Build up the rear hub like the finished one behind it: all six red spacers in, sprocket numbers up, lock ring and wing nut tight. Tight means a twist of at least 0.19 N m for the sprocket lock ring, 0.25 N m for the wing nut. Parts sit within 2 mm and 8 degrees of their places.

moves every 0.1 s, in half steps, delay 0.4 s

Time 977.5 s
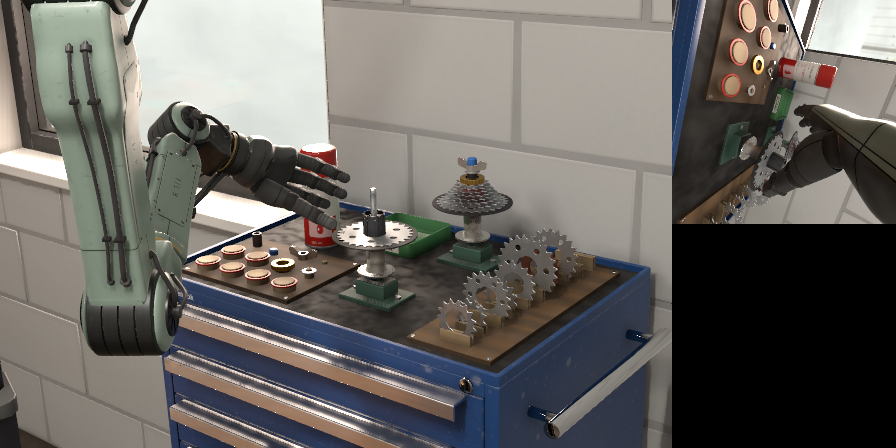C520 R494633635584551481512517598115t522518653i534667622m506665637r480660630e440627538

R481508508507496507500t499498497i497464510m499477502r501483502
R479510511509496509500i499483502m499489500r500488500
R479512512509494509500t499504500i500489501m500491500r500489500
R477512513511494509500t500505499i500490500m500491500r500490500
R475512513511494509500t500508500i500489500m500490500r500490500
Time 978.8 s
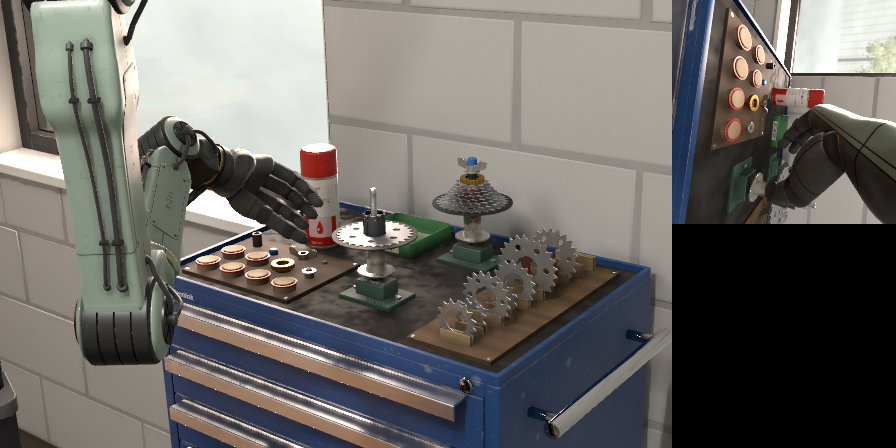C520 R481641643575566500501500600061t519516649i527593650m505598650r484595645e439628532

R489528507507496505500
R491530505504496504500
R492530503502498504500
R495528505504498504500
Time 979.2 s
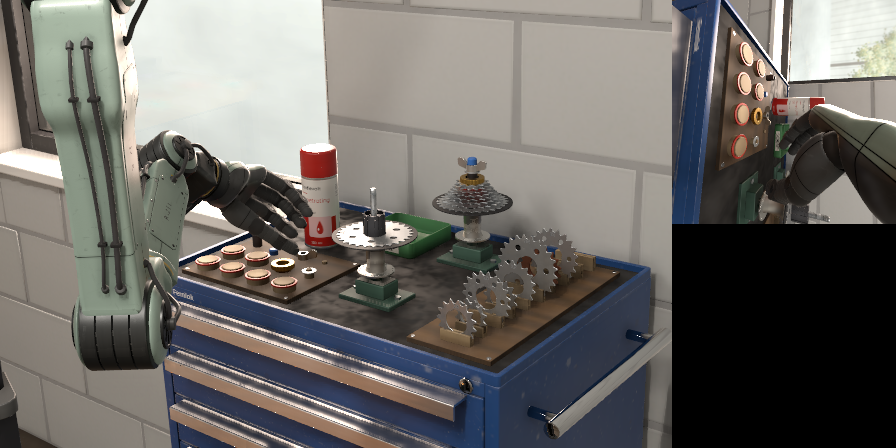C520 R477645645573568505498495600054t520520649i527592650m505593650r484593645e439628529

R495526505
R494522503502498502500
R494516503
R498510500
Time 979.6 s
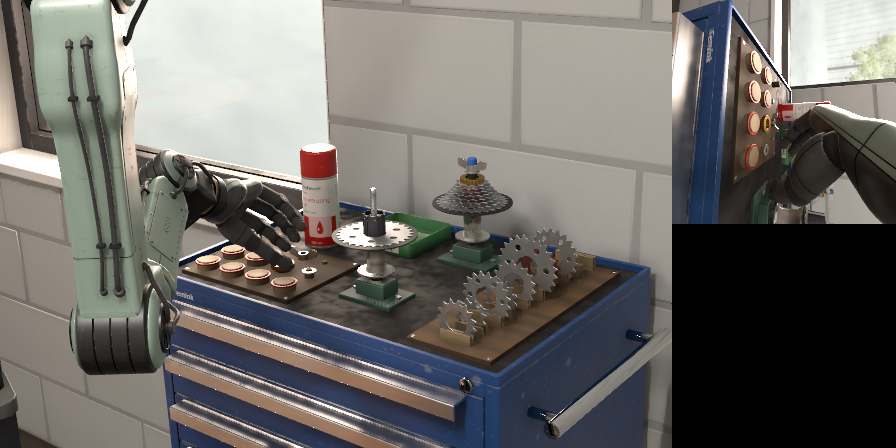C520 R475652647570571509496491600054t520520649i527593650m505593650r484593645e439628527

R500506500500500502500
hold
hold
hold
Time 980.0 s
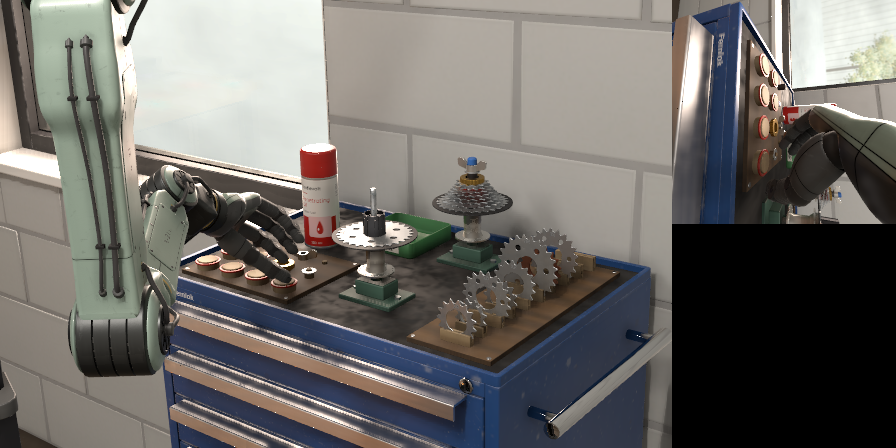C520 R473657648569571512495489599054t520520649i527593650m505593650r484593645e439628526

R500500500
R500504500
R500508500
R500510498
R500510498
R500510500
